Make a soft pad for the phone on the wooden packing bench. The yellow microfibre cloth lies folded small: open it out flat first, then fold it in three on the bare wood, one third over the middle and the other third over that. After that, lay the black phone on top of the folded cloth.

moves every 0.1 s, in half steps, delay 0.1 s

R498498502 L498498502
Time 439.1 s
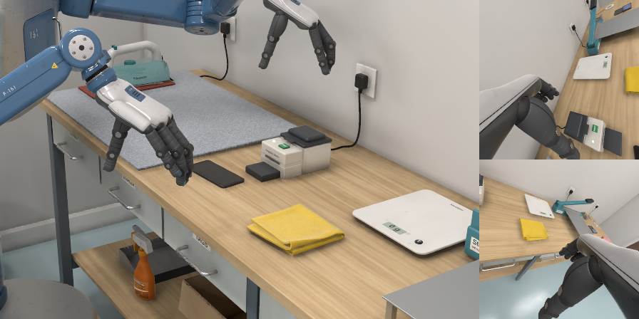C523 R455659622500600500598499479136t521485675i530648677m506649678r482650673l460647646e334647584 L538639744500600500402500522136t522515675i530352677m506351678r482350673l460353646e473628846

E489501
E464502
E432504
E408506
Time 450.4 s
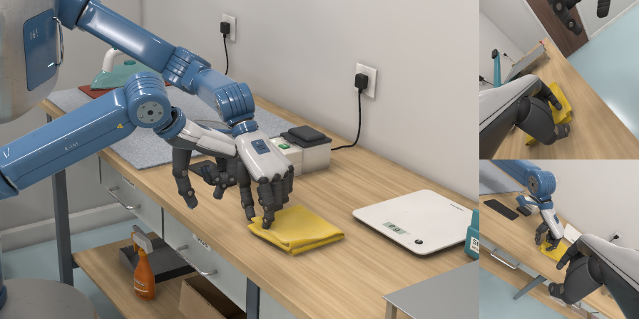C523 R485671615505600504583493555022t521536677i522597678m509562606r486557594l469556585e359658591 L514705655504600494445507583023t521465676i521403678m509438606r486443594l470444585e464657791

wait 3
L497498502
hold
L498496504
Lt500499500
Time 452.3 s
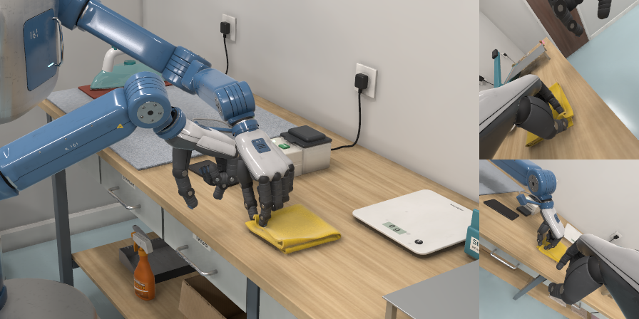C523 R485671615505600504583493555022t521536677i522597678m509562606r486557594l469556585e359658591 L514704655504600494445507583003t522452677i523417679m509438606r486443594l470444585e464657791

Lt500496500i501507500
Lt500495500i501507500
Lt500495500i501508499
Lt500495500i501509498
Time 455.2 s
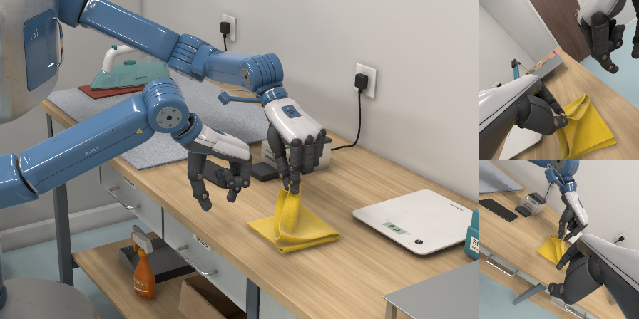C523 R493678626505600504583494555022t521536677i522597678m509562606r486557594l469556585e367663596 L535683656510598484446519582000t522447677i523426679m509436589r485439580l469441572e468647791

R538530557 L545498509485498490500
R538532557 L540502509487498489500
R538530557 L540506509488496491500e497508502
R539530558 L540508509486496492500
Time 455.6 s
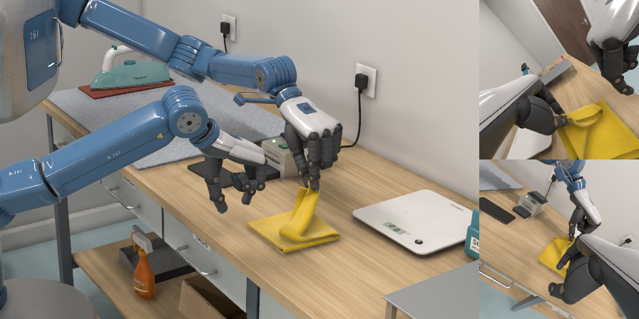C523 R501685637505600504583494555022t521536677i522597678m509562606r486557594l469556585e375667602 L545682656516596475447529579000t522447677i523426679m509436589r485439580l469441572e468649793

R539530558 L540508509486496492500
R532526551 L535508507489498493500
R523520540 L525504504491498493500
R514510524 L514500504
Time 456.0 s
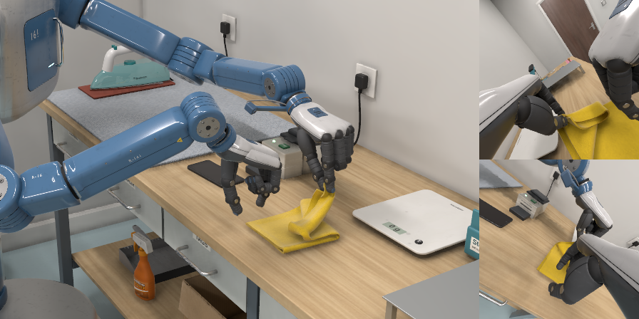C523 R509691648504600504583494555022t521536677i522597678m509562606r486557594l469556585e382671608 L554684657521593468447538576000t522447677i523426679m509436589r485439580l469441572e467651794

L502498503496500498500
L498496504
hold
hold
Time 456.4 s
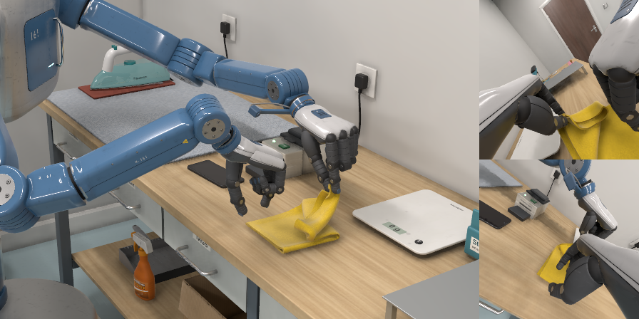C523 R511693651505600504583494555022t521536677i522597678m509562606r486557594l469556585e384672610 L556684657522591466447541575000t522447677i523426679m509436589r485439580l469441572e467652794

hold
hold
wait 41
R488488488 L484494500504500502500
R476478470 L467492499508500505500
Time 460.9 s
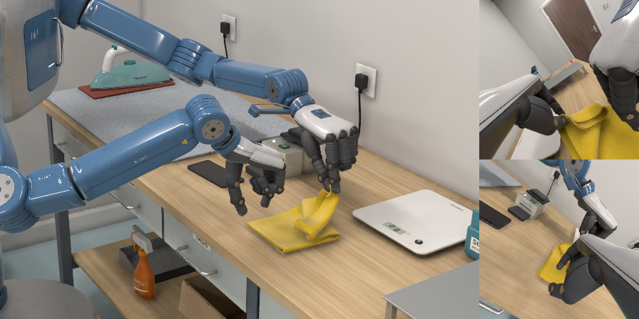C523 R511693650505600504583493555022t521536677i522597678m509562606r486557594l469556585e384672610 L556684657522591466447541575000t522447677i523426679m509436589r485439580l469441572e467652794

R461462446 L446488495513502506500
R450452434 L434488495517504509500
R446448428 L427490494519504512500
R446454428 L424496494520504514500
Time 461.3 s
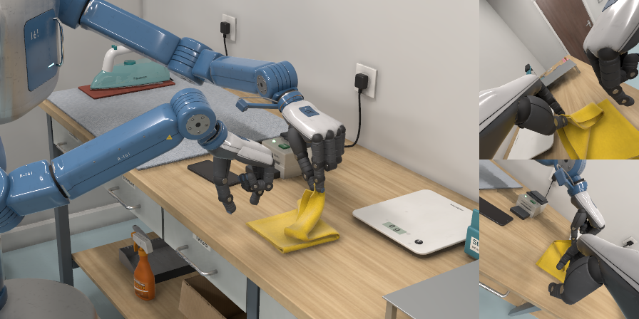C523 R503685639506600504583493555022t521536677i522597678m509562606r486557594l469556585e377669604 L545683656517595474446531578000t522447677i523426679m509436589r485439580l469441572e467651794

R454462434 L424508494519504512500e501482478
R459472443 L423518495518502510500
R464482451 L424532496518500510500
R467488459 L425540495516500511500
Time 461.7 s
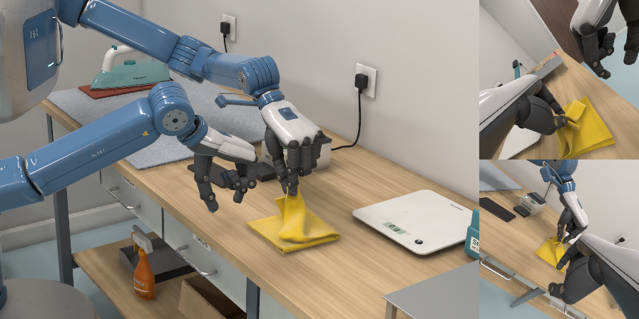C523 R494679626506600504583493555022t521536677i522597678m509562606r486557594l469556585e368663597 L530686655510598485446518582000t522447677i523426679m509436589r485439580l469441572e468649793

R473490465 L434546495513502511500
R476492470 L442544497512502509500
R481492476 L456544500
R485492483 L467540503
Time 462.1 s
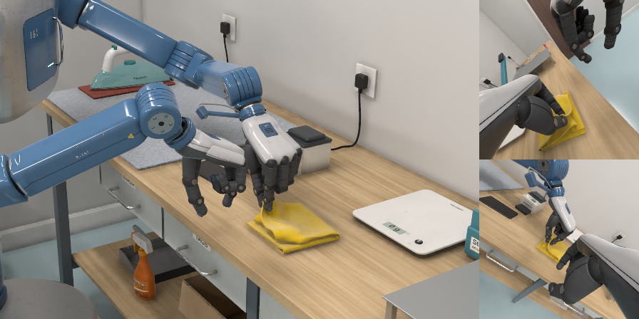C523 R489677619506600504583493555022t521536677i522597678m509562606r486557594l469556585e362661594 L517695655504600494445508583000t522447677i523426679m509436589r485439580l469441572e465652790

R490494492 L481534507
R495494496 L490520506
R497496499 L493510504
hold
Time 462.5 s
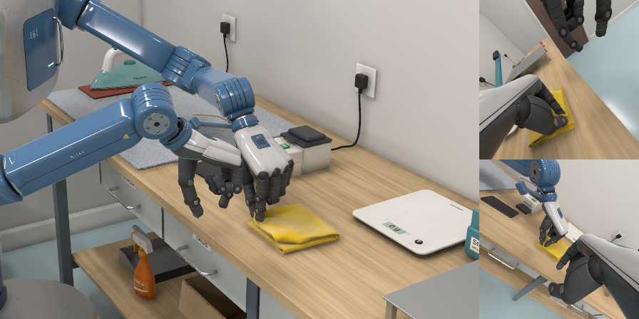C523 R488677617506600504583493555022t521536677i522597678m509562606r486557594l469556585e360660593 L513702655504600494445507583000t522447677i523426679m509436589r485439580l469441572e464656791

L497498502
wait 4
Lt503467487i506533485
Lt502478491i504521491m500501504r500501502l501501502
Lt500498497i500498498m500501508r500503508l501502505
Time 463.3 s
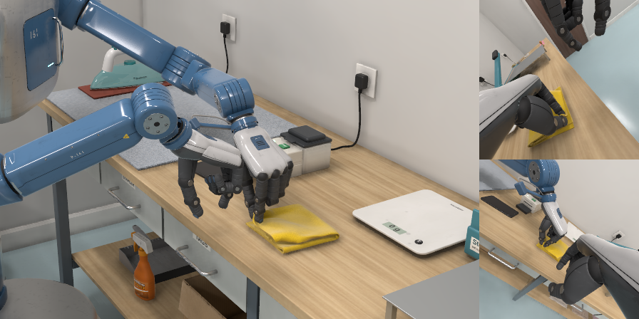C523 R488677616505600504583493555022t521536677i522597678m509562606r486557594l469556585e360660593 L513702655504600495445507583000t522447677i523426679m509436589r485439580l469441572e464657791

Lt500513499i498484500m500503512r500502507l502504508
Lt499516500i497480500m500503508r500502510l501502509
Lt500515501i498482500m500502505l500501506
Lt500505501i499494500m500500503r500500503
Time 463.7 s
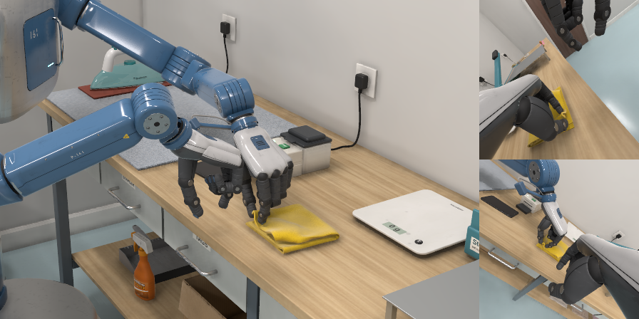C523 R488677616505600504583493555022t521536677i522597678m509562606r486557594l469556585e360660593 L513702655504600495445507583014t521460676i522408679m509440602r486443591l470445582e464657791

Lr500500502l500500501
Lm500499502
Lt500499500m500498502r500500501
hold
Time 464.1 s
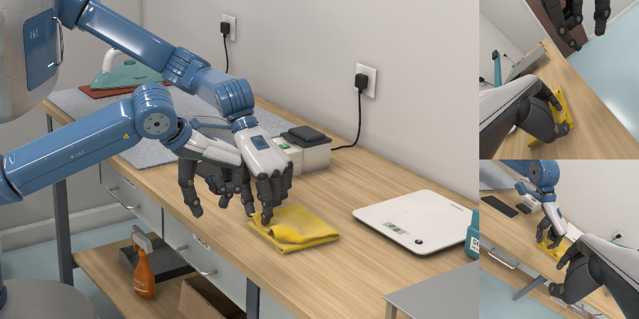C523 R488677616505600504583493555022t521536677i522597678m509562606r486557594l469556585e361660593 L513702655504600495445507583019t521462677i521405679m509439604r486443594l469445584e464657791

hold
L498494501501494502500t500502500i500498500
L498492501505486504500
L497490499510480508500t500502500
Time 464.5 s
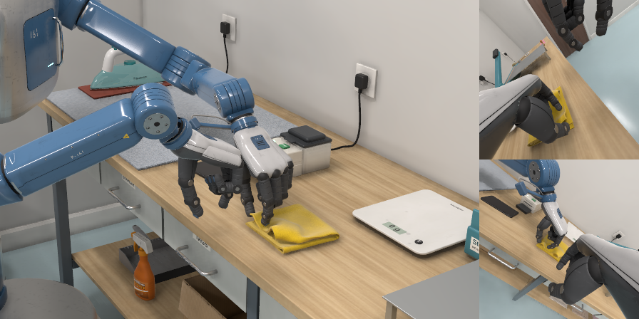C523 R488677617505600504583493555022t521536677i522597678m509562606r486557594l469556585e360660593 L513702655503600495443506582020t521463677i522404679m509438606r486443594l469445584e464657791

L497490499512474512500e501470455
L497490499512472512500e506458455
L499490498513470511500e508446454
L499492498514470512500e505440449
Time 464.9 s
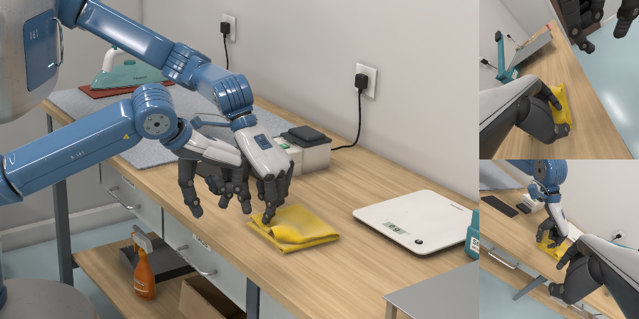C523 R488677616505600504583493555022t521536677i522597678m509562606r486557594l469556585e361660593 L512701655495600502429495570022t521464677i522403679m509438606r486443594l469445584e464652784

L498494497513472511500e503440445
L499496498511478510500e498452453
L500496500509484507500
L501496502504490502500e495482473
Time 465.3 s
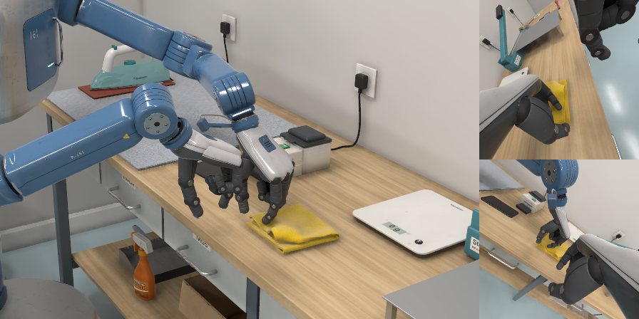C523 R488677616505600504583493555022t521536677i522597678m509562606r486557594l469556585e361660593 L512700654485599509419483556022t521464677i522403679m509438606r486443594l469445584e465641776

hold
hold
L498496504
hold
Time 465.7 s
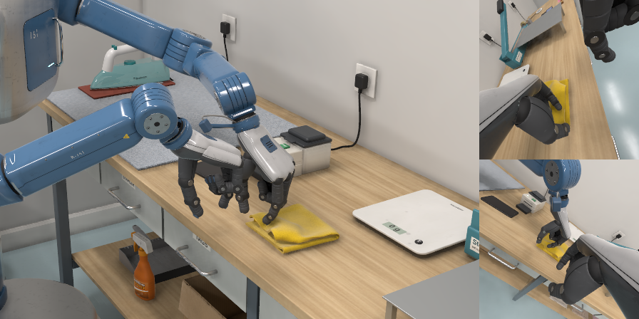C523 R488677617505600504583493555022t521536677i522597678m509562606r486557594l469556585e361660593 L512700654485598510417482553022t521464677i522403679m509438606r486443594l469445584e465639774

hold
L498502501e498490489
L495502503e502484492
L489500504e503484494
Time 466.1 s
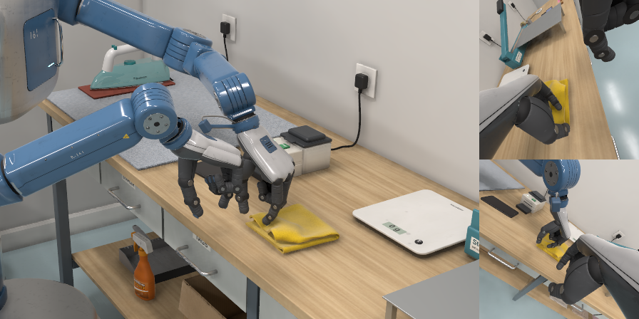C523 R488677616505600504583493555022t521536677i522597678m509562606r486557594l469556585e361660593 L512701654485598509417482553022t521464677i522403679m509438606r486443594l469445584e466638775

L483498503e501490495
L479500503e503486494
L479498503i500500499e503486494
L481496504e502486496
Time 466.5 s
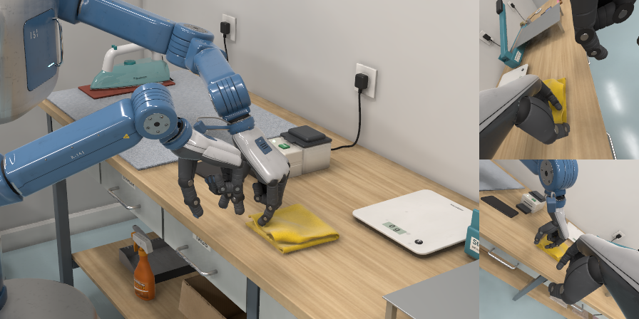C523 R488677617505600504583493555022t521536677i522597678m509562606r486557594l469556585e361660593 L509701654485598510417483553022t521464677i522403678m509438606r486443594l469445584e467635776

L481498504e500492493
L486498504
L490498503
hold
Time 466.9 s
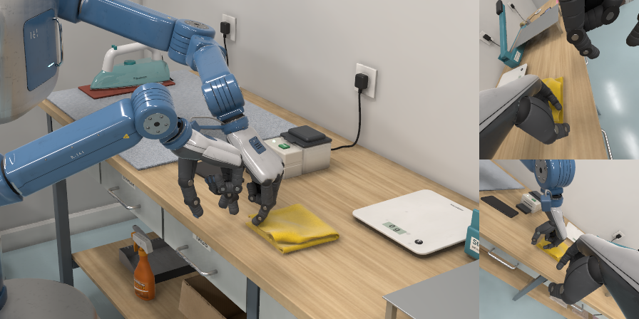C523 R488677616505600504583493555022t521536677i522597678m509562606r486557594l469556585e361660593 L506701655485598509417483553022t521464677i522403678m509438606r486443594l469445584e468633777

hold
hold
L498492504499506498500t500503500i500497501
L499486505495512496500
L502484508492518491500
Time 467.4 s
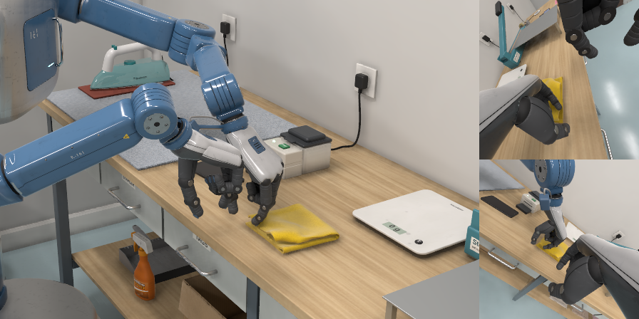C523 R488677616505600504583493555022t521536677i522597678m509562606r486557594l469556585e361660593 L506701655486599509418483555025t521466677i522402678m509438606r486443594l469445584e468633778

L506488510488524488500
L510496513488526488500
L513502513487526489500
L513504513487526489500
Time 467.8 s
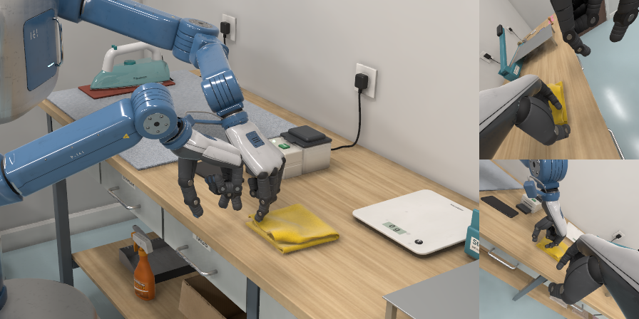C523 R488677617505600504583493555022t521536677i522597678m509562606r486557594l469556585e361660593 L508699656495600504428494569026t521467677i522401679m509438606r486443594l469445584e470634786

L513506513487526489500
L508506509489520490500
L505512509492512495500e500512516
L500512504495506499500
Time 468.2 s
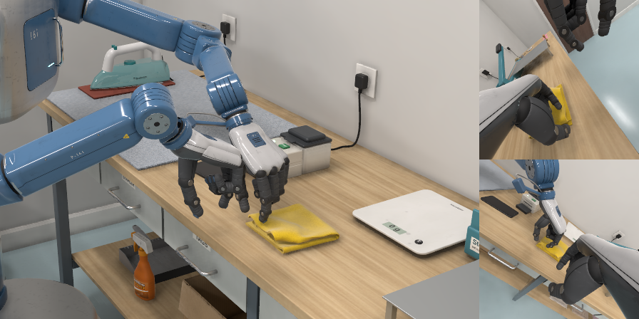C523 R488677617505600504583493555022t521536677i522597678m509562606r486557594l469556585e360660593 L511701657503600497440504580026t521467677i522401679m509438606r486443594l469445584e472638794

L500508504
L498502501
L498498501500500500500
Lt500496500i499503500
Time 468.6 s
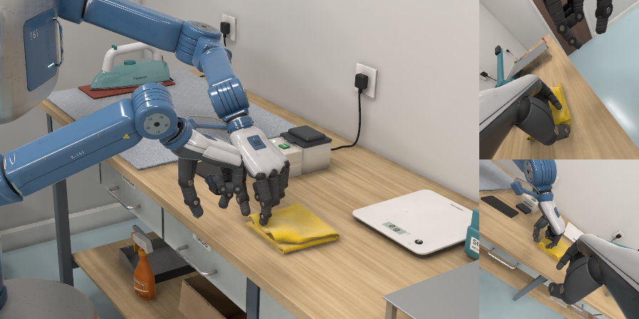C523 R488677616505600504583493555022t521536677i522597678m509562606r486557594l469556585e361660593 L512703657503600495441506580026t521467677i522401679m509438606r486443594l469445584e472639796

L498498504t500493500i499506500
Li500507500
Lt500495500i500508500
Lt500495500i501508500
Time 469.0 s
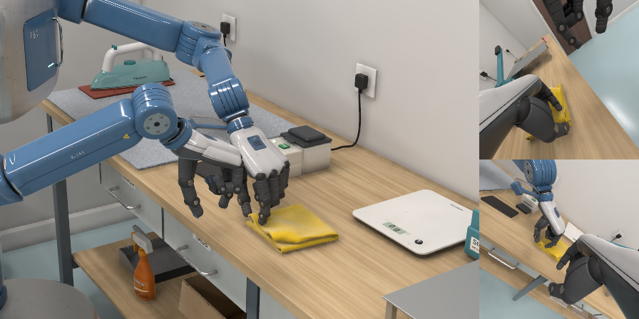C523 R488677616505600504583493555022t521536677i522597678m509562606r486557594l469556585e361660593 L511703657503600496441505581017t521460677i521407679m509438606r486443594l469445584e472639796

Lt500495500i501508500
Lt500495499i501508499
Lt500495500i501508499
Lt500496500i501507500
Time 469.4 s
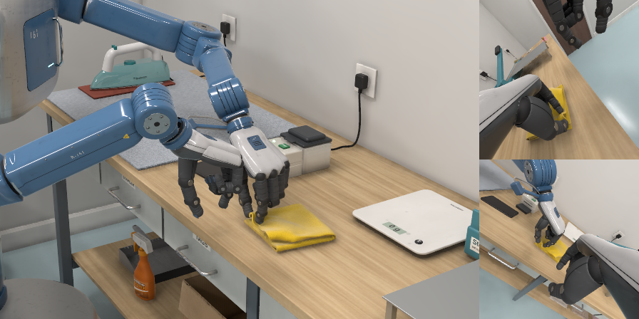C523 R488677616505600504583493555022t521536677i522597678m509562606r486557594l469556585e361660593 L511703657503600496441505581006t521454676i522416679m509438606r486443594l469445584e472639796

Lt500496500i501506500
Lt500495500i501507500
Lt500495500i501508499
Lt500494500i501509498
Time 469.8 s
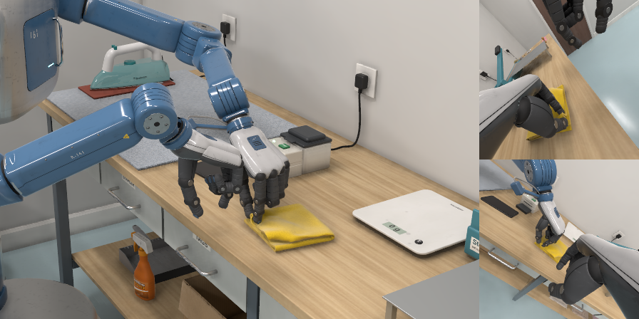C523 R488677616505600504583493555022t521536677i522597678m509562606r486557594l469556585e361660593 L511703657503600496441505581000t521451677i523421680m509438606r486443594l469445584e472639796

Lt500495499i500507498
Lt501483495i502517494m500500498r500500498l501500499
Lt503471490i505527489m500501495r500500496l501499496
Lt504465486i506533485r500500496
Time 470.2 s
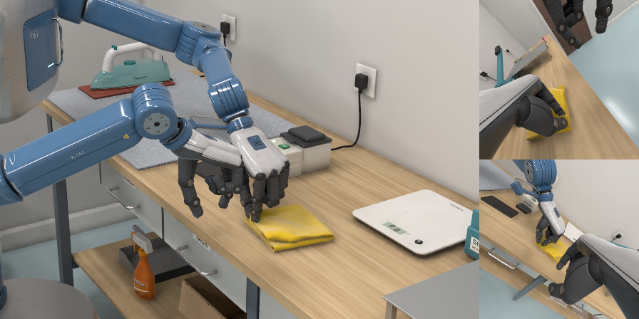C523 R488677616505600504583493555022t521536677i522597678m509562606r486557594l469556585e361660593 L511703657503600496441505581000t520450678i523427678m509438604r486443593l470444583e472639796

Lm500500495r500500496l501499496
L498496504t504466487m500500495r500500496l501499497
L496496505m500500496r500499496l501499497
Lm500500496r500499496l500499497
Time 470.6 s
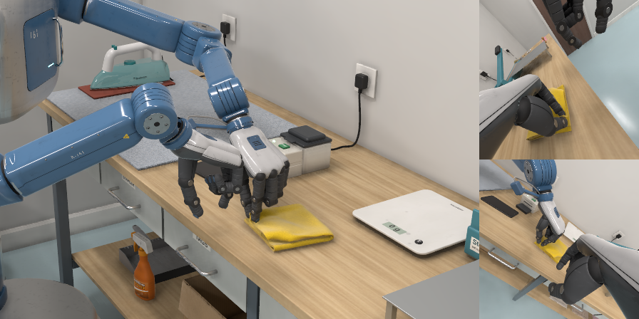C523 R488677616505600504583493555022t521536677i522597678m509562606r486557594l469556585e361660593 L511703658503600496441505580000t521449677i524427678m509438597r486443587l470443578e472639796

Lm500500496r500499496l500499497
L498496504m500500496r500499496l500499497
Lm500499496r500499497l500499497
L498494504r499499497
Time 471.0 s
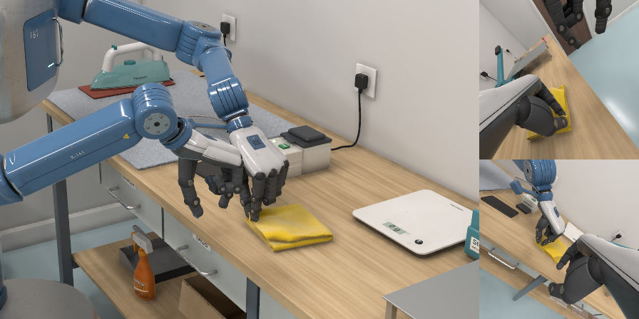C523 R488677616505600504583493555022t521536677i522597678m509562606r486557594l469556585e361660593 L511702658503600496441505580000t521450677i524428678m509438592r486442582l470441574e472639796

Lm500498498r499498498
L498496504
L496496505m500499499r500498499
hold
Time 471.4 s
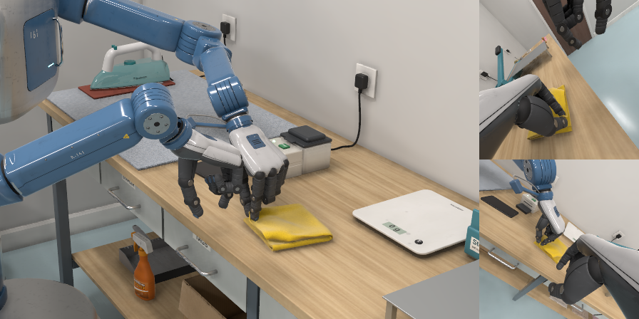C523 R488677616505600504583493555022t521536677i522597678m509562606r486557594l469556585e361660593 L511702658503600496441505580000t521449677i524428678m509436589r486440580l469441573e472639797

L498496504
L498496504
hold
L498494504
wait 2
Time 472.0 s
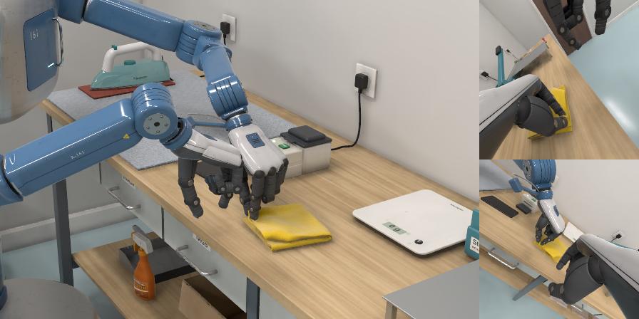C523 R488677616505600504583493555022t521536677i522597678m509562606r486557594l469556585e361660593 L511702658503600496441505580000t521449677i524428678m509436589r486439580l469441573e472638797

L497490502
L498482501
L503470501
L507468500
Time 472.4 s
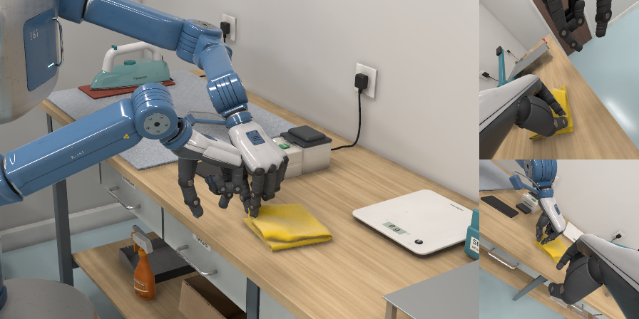C523 R488677616505600504583493555022t521536677i522597678m509562606r486557594l469556585e361660593 L511700658503600496441505580000t521449677i524428678m509436589r486439580l469441573e472638797

L507470500
L505478501
L503486501
hold
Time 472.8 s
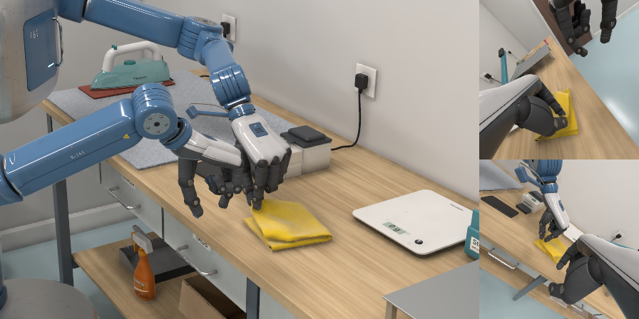C523 R488677616505600504583493555022t521536677i522597678m509562606r486557594l469556585e361660593 L512695658503600496441505581000t521450677i524428678m509436589r486439580l469441573e473635797

hold
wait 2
R501494506505502497500 L500494504497500502500
R505494509512506493500 L503488505493500504500
R507492512521510488500 L509482507489498509500
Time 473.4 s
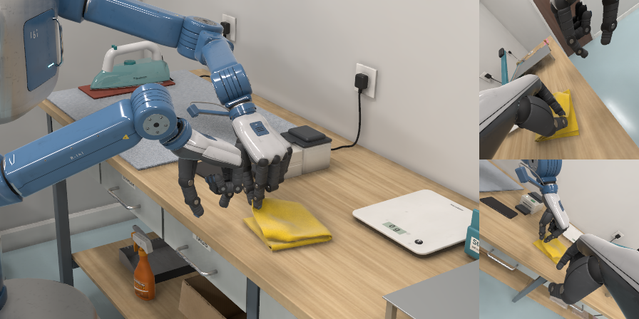C523 R488676617508599507584490553022t521536677i522597678m509562606r486557594l469556585e360661593 L513694658502600494441506580000t521449677i524428678m509436589r486439580l469441573e473635797

R509492516526512485500 L511480507486498511500
R512490516529512485500 L513478506484498512500
R515492517529512485500 L513478506484500512500e500508512
R515492517529514483500 L515478505484500512500
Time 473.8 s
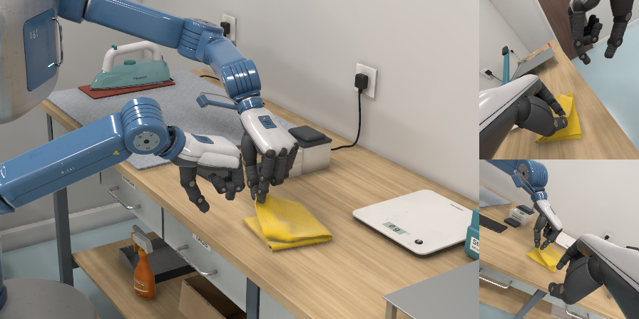C523 R491675620517596523586474544022t521536677i522597678m509562606r486557594l469556585e356666595 L515690658495599485439509579000t521449677i524427678m509436589r486439580l469441573e473637801

R516494519529514483500 L517478509484498512500
R517496520530514484500 L517480509484498512500
R519498524530512484500 L519480509481498511500
R520500526529512483500 L524482509480498514500
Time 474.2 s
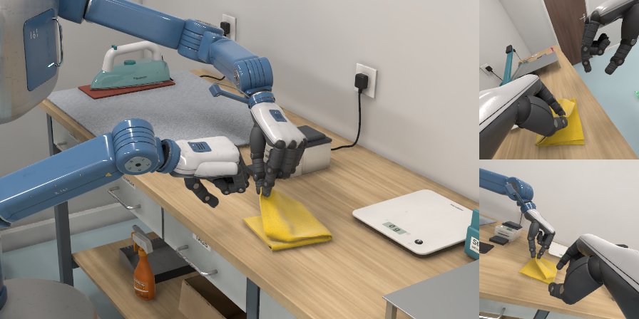C523 R496673625530587539586457529022t521536677i522597678m509562606r486557594l469556585e353675600 L518686658487596474438512577000t521449677i524427678m509436589r486439580l469441573e473639804

R522500526528514484500 L527482510480498514500
R524500530528514484500 L528484509480498514500
R525500531529514483500 L529484511480498514500
R525502531529512483500 L529486511479498515500
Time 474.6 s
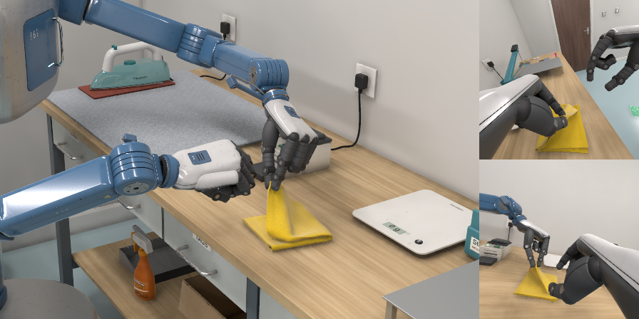C523 R502673631545571554581442509022t521536677i522597678m509562606r486557594l469556585e351689612 L524683659477589461435516574000t521449677i524427678m509436589r486439580l469441573e472644807

R524502530530512484500 L528484509480498514500
R521502527525510488500 L523488507483498510500
R515502521517508490500 L515490505488498507500
R507498512508506493500 L508494505493498504500
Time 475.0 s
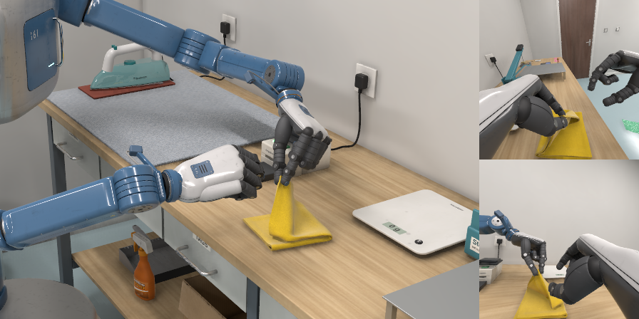C523 R507673636554558561576435494022t521536677i522597678m509562606r486557594l469556585e352697621 L529681660471582451433519572000t521449677i524427678m509436589r486439580l469441573e471647807

hold
hold
hold
hold
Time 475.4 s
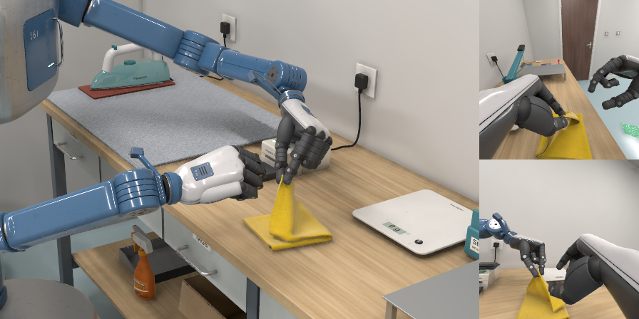C523 R507673636557555561574434491022t521536677i522597678m509562606r486557594l469556585e352699624 L530680660471581450433520571000t520449677i524427678m509436589r486439580l469441573e470648807

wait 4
R494496497495498503500 L506498499499500494500
R489494490488494507500 L516498495500498488500
R483492482479490512500 L527500491503496482500e504482479
R480494477474488515500 L537500488504492475500e505482476
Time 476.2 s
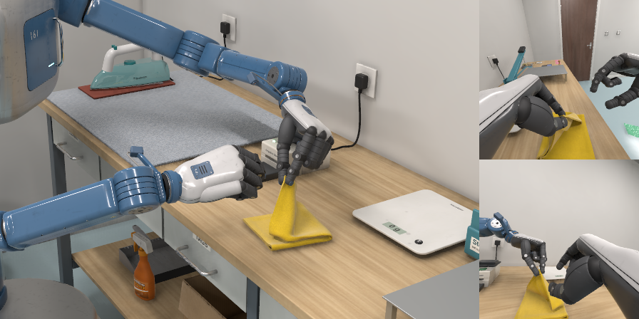C523 R507673635554559560576435495022t521536677i522597678m509562606r486557594l469556585e352697621 L532681659474582449433522571000t521449677i524427678m509436589r486439580l469441573e470648807

R475492473471488515500 L541502487504492472500e502484476
R475492473470486516500 L541504487504492472500
R476492475470486516500 L540508488503492470500
R479492475471486517500 L537510488502492471500
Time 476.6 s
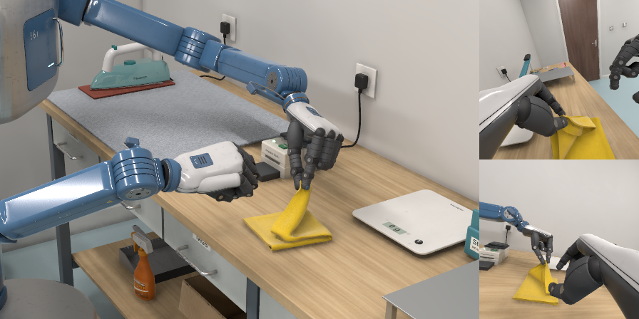C523 R502673630543574551582444513022t521536677i522597678m509562606r486557594l469556585e352687610 L541682656490587451435531569000t521449677i524427678m509436589r486439580l469441573e471645803

R478496478471488517500 L536516490503492473500
R478496478470488516500 L531518489505494476500
R477498481470486516500 L524524490505496481500
R479498480470486516500 L523528491506496483500
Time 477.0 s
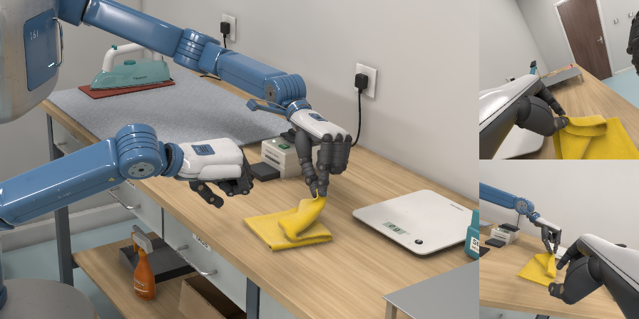C523 R497674624529588538586458530022t521536677i522597678m509562606r486557594l469556585e354675601 L549685654508588454438540567000t521449677i524427678m509436589r486439580l469441573e470645799

R481500483470486516500 L521534492505496485500
R483502482470488516500 L517536493505498485500
R481502483471488517500 L515538494506498487500
R482502485472488516500 L515536494506498487500
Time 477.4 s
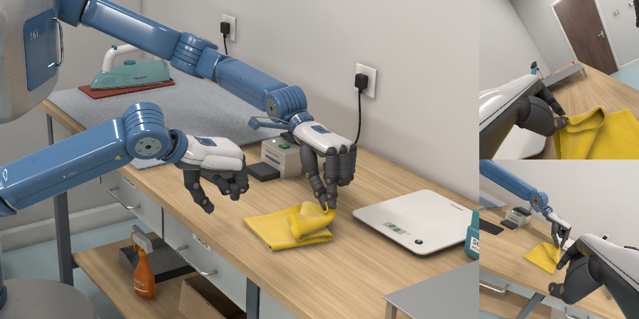C523 R493675619517596520586476545022t521536677i522597678m509562606r486557594l469556585e357666595 L555692652517589458441544568000t521449677i524427678m509436589r486439580l469441573e469646793

R484502489478488513500 L510530494505498488500
R488502491483492510500 L508522498504498491500t504467487i505532485
R492498495490496506500 Lt503477491i503520491m500501504r500501502l501501502
L499500503t502496497i499496499m500501508r500502505l501503508
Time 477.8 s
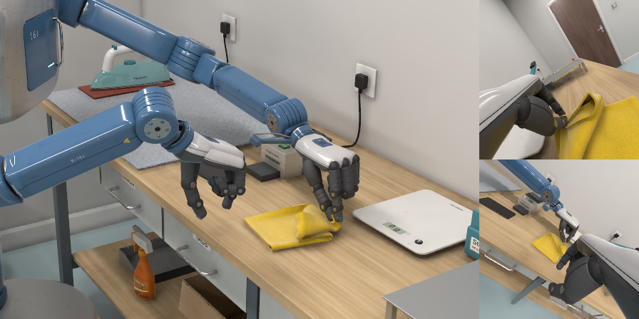C523 R489677615505600504584493555022t521536677i522597678m509562606r486557594l469556585e362659593 L558700650524589462444545569000t521449677i524427679m509436589r486439580l469441573e467648788

L498496504501500497500t501509499i498483499m500503512r500503512l501502506
Lt501512500i498486499m500501510l501502508
L495496503t500513501i498484500m499500507r500501506l500501506
Lt500505501i499493501r500500503l500501503
